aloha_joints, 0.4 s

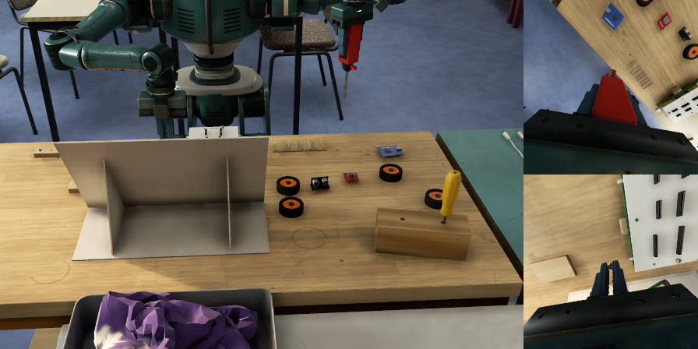R joints 81 28 -79 91 -98 98 61, 486 -101 116, 0 0 -100, -2 100 0, 8. L joints 42 96 -13 128 -67 110 75, 275 377 264, 0 0 -100, 58 -81 0, 42. Torso joints 404. Base. Camera 1806 93 844, -84 3 -54, 3 100 0
[0.733, 1.668, -0.218, 2.228, -1.177, 1.926, 1.307, 0.38, 1.413, 0.483, -1.371, 1.597, -1.708, 1.704, 1.068, 0.07, 0.404, 0.000, 0.000, 0.000]

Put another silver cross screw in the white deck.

[0.733, 1.666, -0.214, 2.228, -1.175, 1.929, 1.309, 0.29, 1.440, 0.232, -1.390, 1.331, -1.734, 1.685, 1.055, 0.05, 0.404, 0.000, 0.000, 0.000]
